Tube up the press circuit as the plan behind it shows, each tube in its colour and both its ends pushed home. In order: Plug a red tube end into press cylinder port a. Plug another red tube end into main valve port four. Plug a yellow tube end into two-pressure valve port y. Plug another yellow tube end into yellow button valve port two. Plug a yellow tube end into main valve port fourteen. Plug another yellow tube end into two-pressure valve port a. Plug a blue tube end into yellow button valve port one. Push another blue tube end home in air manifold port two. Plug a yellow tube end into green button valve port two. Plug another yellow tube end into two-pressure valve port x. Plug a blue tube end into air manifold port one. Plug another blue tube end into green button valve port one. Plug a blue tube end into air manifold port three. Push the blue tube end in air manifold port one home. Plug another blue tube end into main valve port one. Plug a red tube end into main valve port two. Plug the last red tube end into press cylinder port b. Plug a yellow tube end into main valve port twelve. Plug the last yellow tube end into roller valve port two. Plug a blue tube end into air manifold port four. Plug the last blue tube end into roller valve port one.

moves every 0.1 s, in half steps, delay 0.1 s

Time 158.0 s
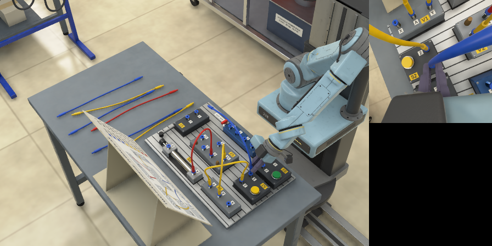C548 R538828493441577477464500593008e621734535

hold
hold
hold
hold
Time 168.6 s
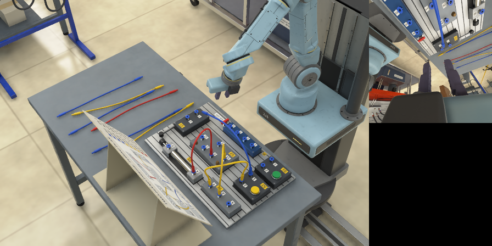C548 R518790546483596520406490466026e582711588

R480508524521484490500e482506480
R484506520517486492500
R489504515516486495500
R490502517514490495500e491504487
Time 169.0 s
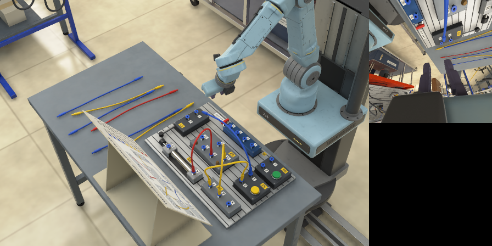C548 R514792551486593533412503453026e578712584

R491502513512492495500
R493502507510492495500
R495500507506494497500
R496500504504498498500
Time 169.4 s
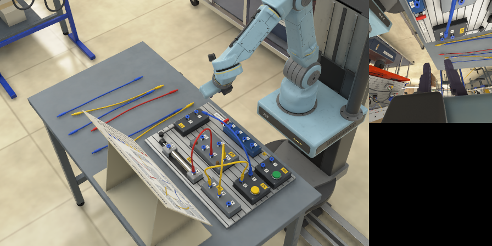C548 R512792554487591540415511448026e576713581

hold
hold
hold
hold
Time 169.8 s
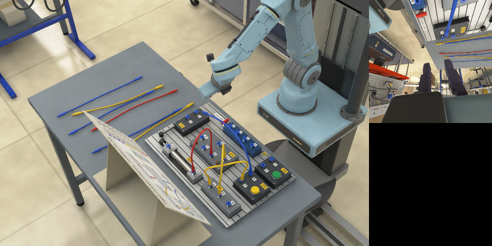C548 R512792555488590542416513447026e575713581

R500502500
R492514501
R482530502e486506483
R474548504
R472556505
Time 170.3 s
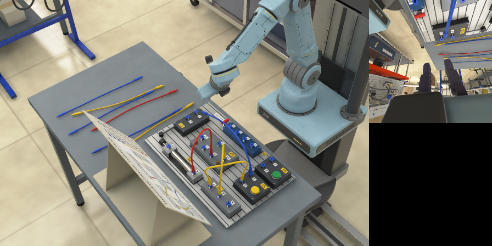C548 R510796555488590542416513447026e574714579

R474548504
R484532501
R494516501
hold
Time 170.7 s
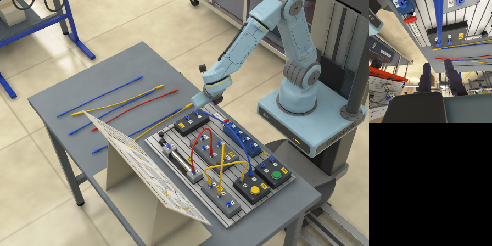C548 R505806555488590542416513447026e567716575

hold
hold
R494508499498498500500
R490518497496496498500
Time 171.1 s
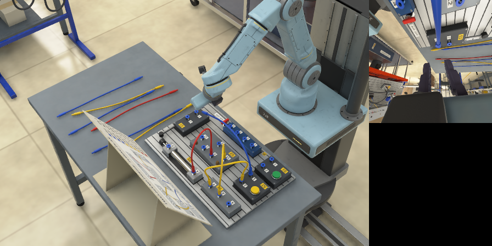C548 R504807555487590541416512447026e566717575

R490528497493494495500
R490534497491494495500
R491536495494496497500
R498536496496498498500
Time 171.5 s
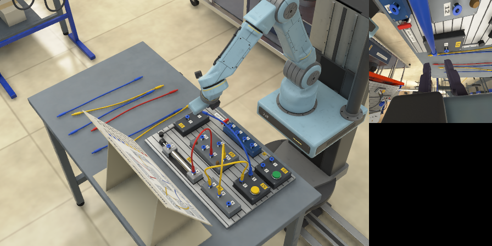C548 R502814555489593536419513443026e562718573

R500528498
R502518500
R502510498
hold
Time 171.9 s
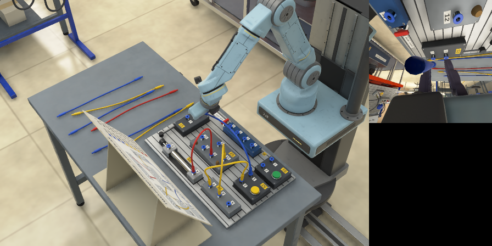C548 R502819554489593535419512442026e560719572

hold
R500498500500500500474
hold
R500500500
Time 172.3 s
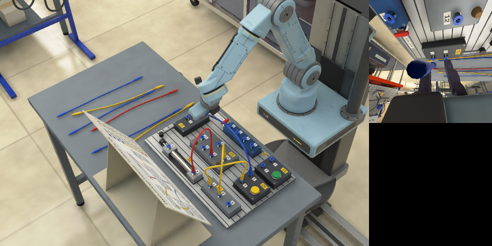C548 R502819554489593535419512442022e560720572

hold
hold
hold
hold
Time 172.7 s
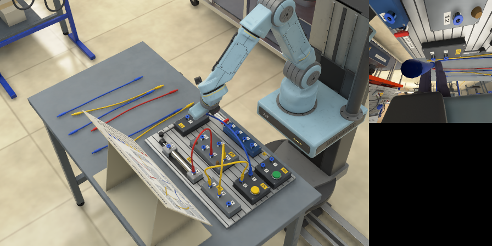C548 R502819554489593535419512442009e560720572

hold
R506496501496502496500
R514492501489502491500
R520488500483504488500
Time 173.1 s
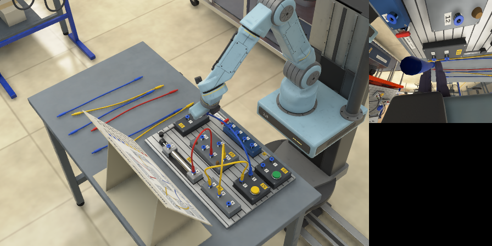C548 R503818554491594533419512443009e560719573

R524488498478506484500
R528488495476506482500
R529490493474506482500
R529492493474506482500
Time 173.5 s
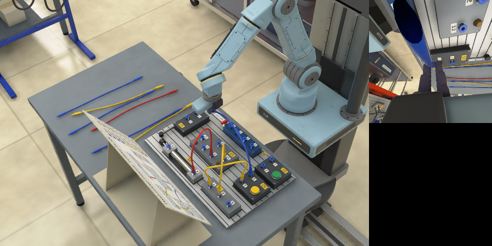C548 R509815553503598517418513444009e563717579

R529494493474506482500
R529494491474506484500
R531496489475506486500
R531498489473506486500
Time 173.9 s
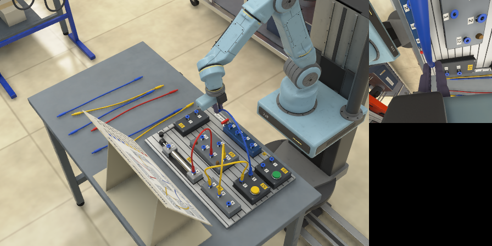C548 R515814551516599498417512445009e565715584

R531500487473504486500
R531502485473506488500
R533504483473506488500
R534504481473506488500
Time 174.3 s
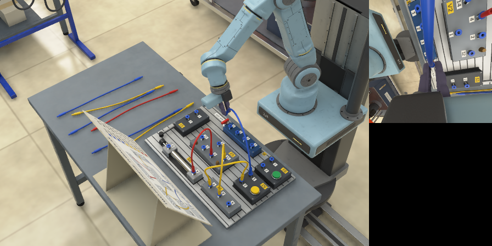C548 R523814548525593474416508447008e567714588

R534504477473506488500
R541512464473506490500
R546524454473508492500
R544536454475508492500
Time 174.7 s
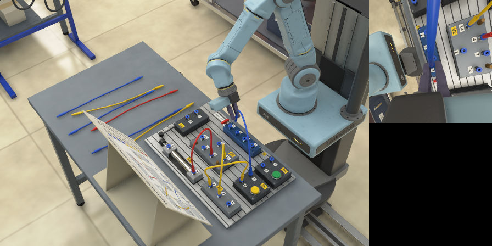C548 R531816541529585457414504449009e567714590

R537544462477508494500
R522542476486506497500
R509536489492502499500
R502520496
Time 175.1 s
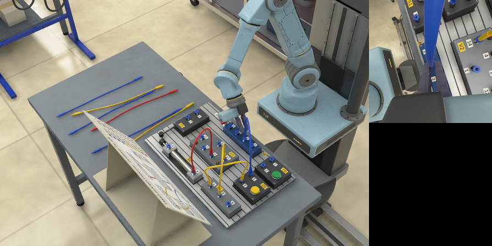C548 R537825534530578445412500453008e559717589

hold
hold
hold
R498500500
R496502500
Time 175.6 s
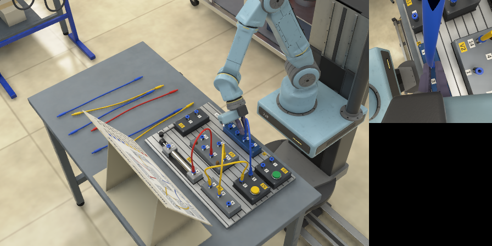C548 R538827534530577444412500453008e556718588

hold
hold
hold
R500502500
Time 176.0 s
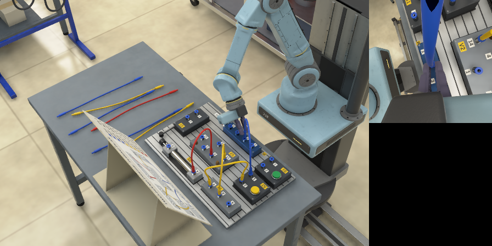C548 R537827534530577444412500453008e556718588

R500506498
R500508498
R500506500
hold
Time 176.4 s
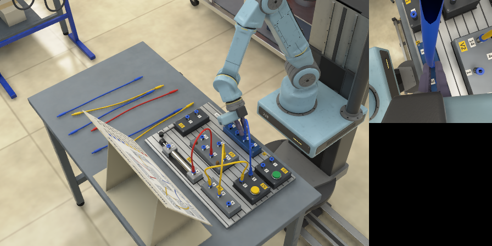C548 R537828534531577444412500453008e555719588

hold
R500508500
R500514500
R500518500
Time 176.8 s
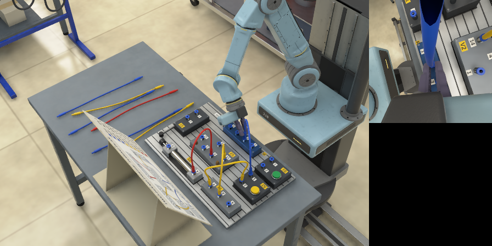C548 R537829534530577444412500453008e554719588

R500518500
R500520500
R500520500
hold
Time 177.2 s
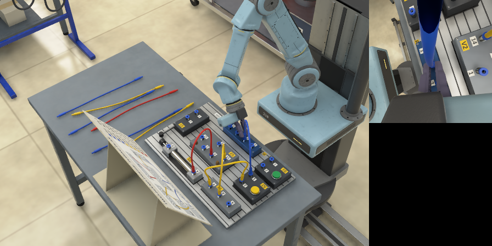C548 R537831534531576443412500453008e552720588

hold
hold
R500508500
R500500500
R500494500
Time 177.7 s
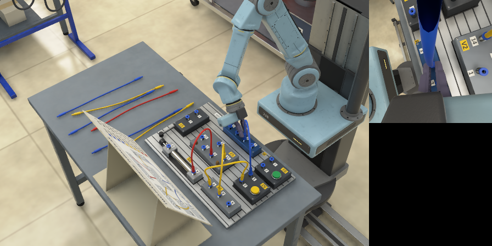C548 R537831534531576443412500453008e552720588

R498492500
R498490500
hold
hold
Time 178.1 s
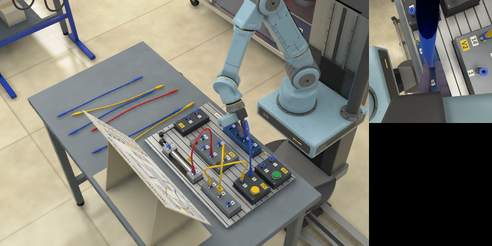C548 R537830534531578445412501453008e553720588

hold
R498490500
R498488500
hold
hold
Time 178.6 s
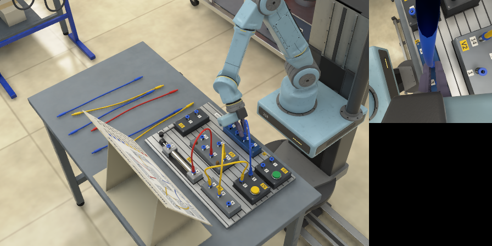C548 R537830534531578445412501453008e554719588

hold
R498488500
R500484500
R500484500
R500490500
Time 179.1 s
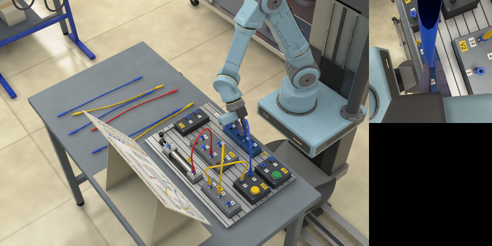C548 R537828534530577444412501453008e555719588

R500494502
hold
hold
hold
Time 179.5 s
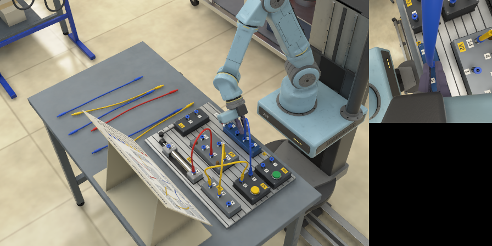C548 R537826534530577444412500453008e557718588

R500506500
R500510500
hold
hold
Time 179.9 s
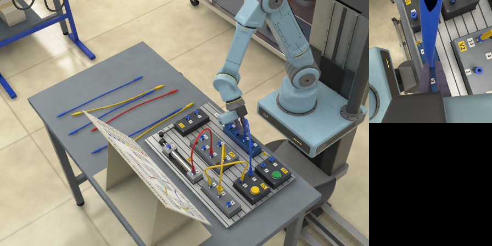C548 R537828534530577444412500453008e556718588

hold
R500500498
R502502498
R502504500
R500506500
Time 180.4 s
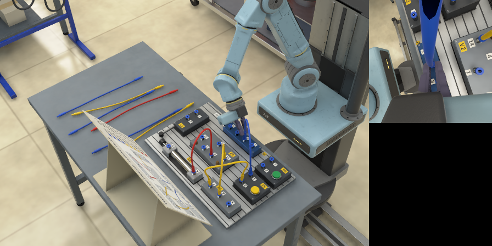C548 R537828534530577444412500453008e555719588

hold
hold
hold
R500508498
R500514498
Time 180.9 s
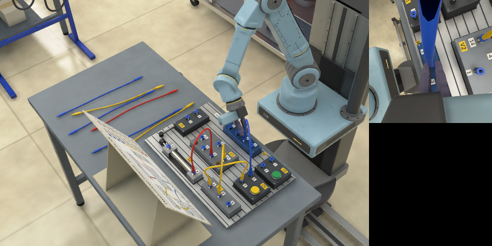C548 R537828534530577444412500453008e555719588

R500518498
R500518498
R502520498
R502520498
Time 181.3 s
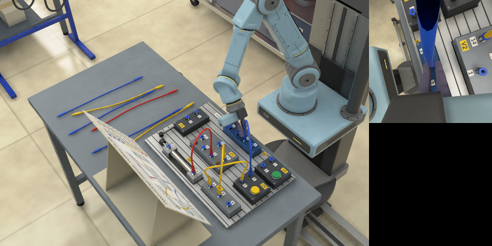C548 R537831534530577443412500453008e552720588

hold
hold
hold
R502508498
R500500500
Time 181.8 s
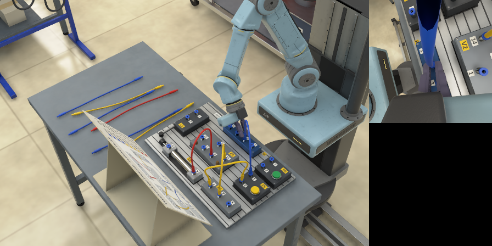C548 R537831534530576443412500453008e552720588

R500496500
R500490498
hold
hold
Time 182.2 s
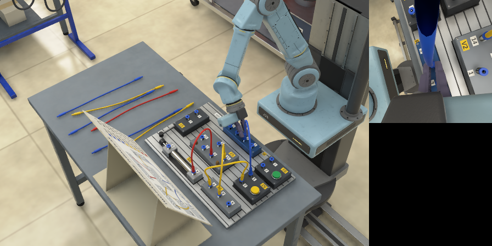C548 R537831534530577444412501453008e553720588

R500492500
hold
hold
R500490500
R500488500
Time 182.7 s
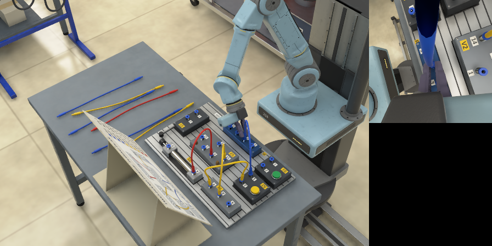C548 R537830534530578445412501453008e553720588

hold
hold
R500492500
hold
R500492500
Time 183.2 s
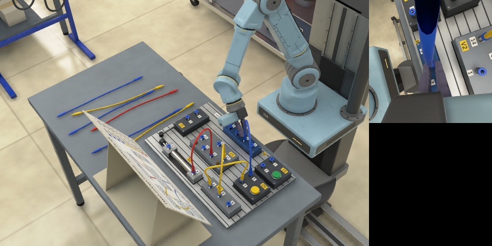C548 R537830534530578445412501453008e554719588

R500490500
R500484500
R500476498
R500474498
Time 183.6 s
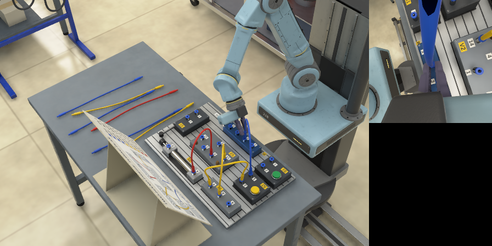C548 R537826534530577444412500453008e557718589

R500478500
R498484500
R498492500
hold
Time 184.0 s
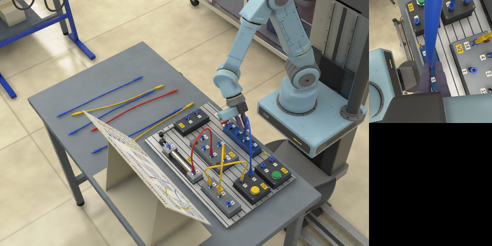C548 R537822534530577444412500453008e561716589

hold
R500506500498500500500
R500512502
R500516502
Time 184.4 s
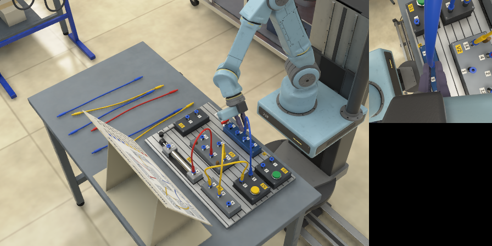C548 R537822534530577444412500453008e560716589

R500518500498502500500
R500516500
R500512500498500500500
hold
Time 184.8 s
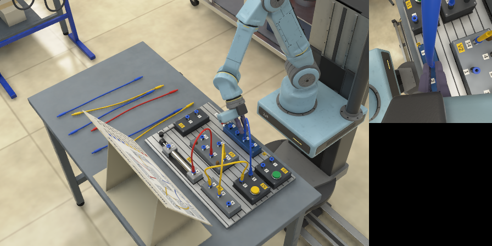C548 R537826534530576442412499453008e556718589

hold
hold
R502502502
R502504502
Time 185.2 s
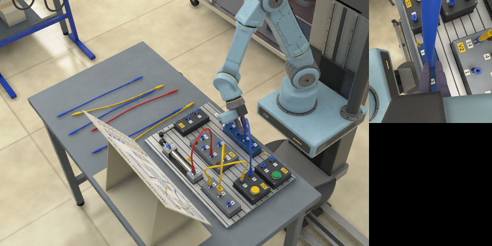C548 R537827534530576442412499453008e556718589

hold
R500502500
hold
hold
R500502500
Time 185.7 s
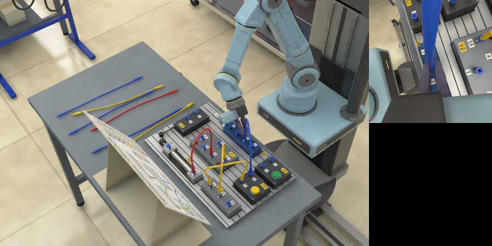C548 R537827534530576442412499453008e555719589

R500504500
R498506500
R498508500
R500506500
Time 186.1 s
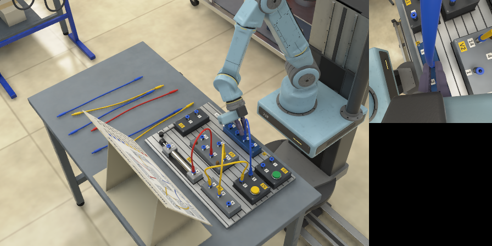C548 R537828534530576442412499453008e554719589

hold
hold
R500510500
R500516500
R500518500
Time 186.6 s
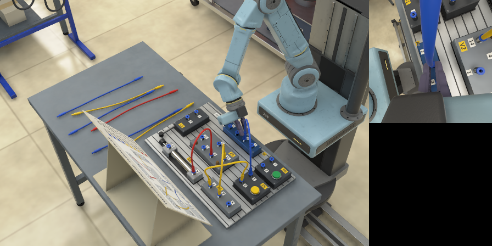C548 R537829534530575442412499453008e553719589

R500522500
R500524500
R500520500
R500522500
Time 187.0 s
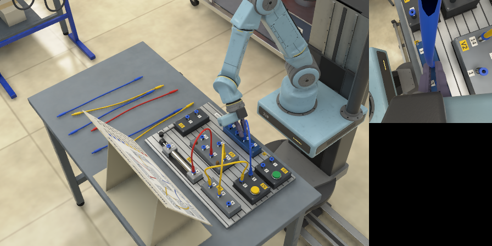C548 R537831534530575441412498453008e551721589

hold
R500520498
hold
hold
R500508498
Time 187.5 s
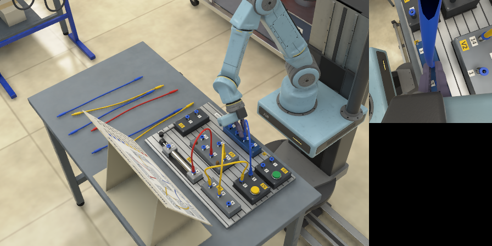C548 R537831534530574440412498453008e550721589

R502498498
R500492500
R500488500
R500486500
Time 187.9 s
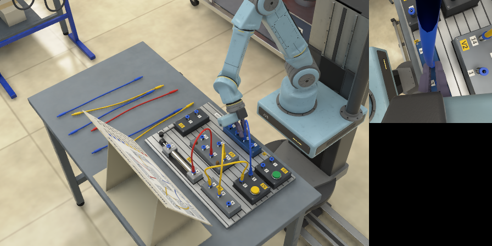C548 R537831534530576443412499453008e552720589

hold
hold
hold
R500488500
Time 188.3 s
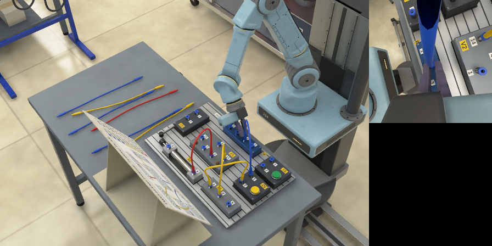C548 R537830534530576443412499453008e553720589

R500484500
R500484500
R500492500
R500496500
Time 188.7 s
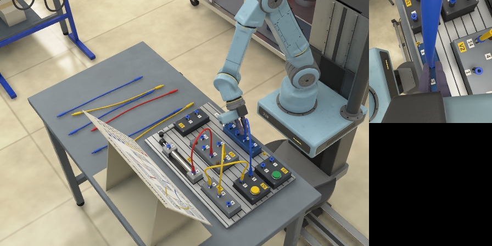C548 R537827534530576442412499453008e555719589

hold
hold
hold
R500504502
R500506502
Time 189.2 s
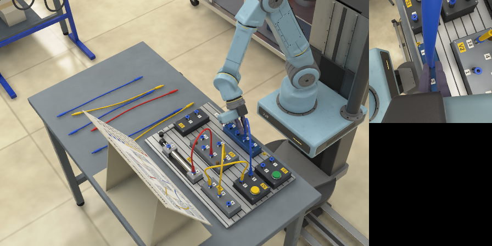C548 R537827534530576442412499453008e555718589

hold
R500502500
hold
hold
R500504500
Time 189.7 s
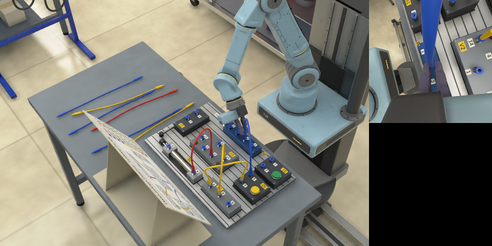C548 R537828534530576442412499453008e555719589

R500506500
R500508500
R500508500
R500506500
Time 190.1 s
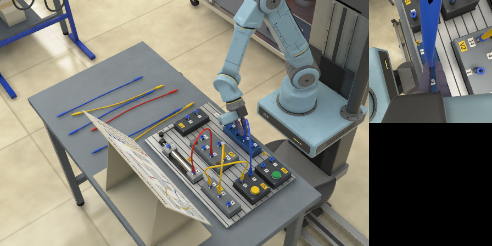C548 R537829534530576442412499453008e554719589

hold
hold
R500510500
R502514500
R502514500
